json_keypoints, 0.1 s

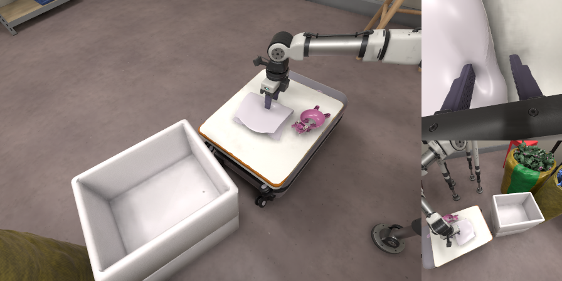R 688 -242 275, 0 0 -100, 9 -100 0, 45. Camera 405 296 897, 45 -35 -82, -73 -68 -11
{"arm": {"points": [687.5, -242.5, 395.2, 684.8, -209.4, 275.3, 690.6, -274.5, 275.0]}}

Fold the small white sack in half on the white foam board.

{"arm": {"points": [687.5, -244.6, 409.5, 684.7, -211.5, 289.7, 690.5, -276.5, 289.4]}}
